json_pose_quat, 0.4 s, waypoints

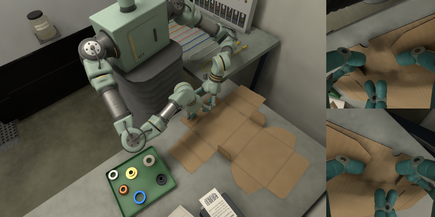R 349 64 27, 1 40 -92, 2 92 40, 49, tips 0 -33 134, 28 15 132, -28 15 132. L 351 114 28, -1 -41 -91, 2 91 -41, 48, tips 0 33 134, 28 -15 133, -28 -15 133. Base. Camera 719 -405 869, -49 34 -80, 68 72 -12
{"right": {"position": [0.349, 0.064, 0.027], "rotation": [0.000, 0.011, 0.979, 0.205], "gripper": 0.049, "thumb": [0.000, -0.033, 0.134], "index": [0.028, 0.015, 0.132], "middle": [-0.028, 0.015, 0.132]}, "left": {"position": [0.351, 0.114, 0.028], "rotation": [0.003, -0.011, -0.978, 0.210], "gripper": 0.048, "thumb": [0.000, 0.033, 0.134], "index": [0.028, -0.015, 0.133], "middle": [-0.028, -0.015, 0.133]}, "base": [0.000, 0.000, 0.000]}

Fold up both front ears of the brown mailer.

{"right": {"position": [0.357, 0.017, 0.084], "rotation": [0.001, 0.010, 0.979, 0.206], "gripper": 0.050, "thumb": [0.000, -0.033, 0.135], "index": [0.028, 0.016, 0.133], "middle": [-0.028, 0.016, 0.132]}, "left": {"position": [0.361, 0.161, 0.085], "rotation": [0.002, -0.012, -0.979, 0.205], "gripper": 0.049, "thumb": [0.000, 0.033, 0.135], "index": [0.027, -0.016, 0.132], "middle": [-0.028, -0.017, 0.133]}}
